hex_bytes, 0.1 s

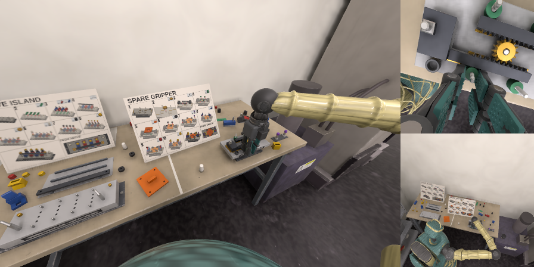R 218 431 426, 0 100 1, 91 0 41, 16. Base. Camera 503, 0 63 78, 100 0 0

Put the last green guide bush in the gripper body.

800800800800800800B82800800800
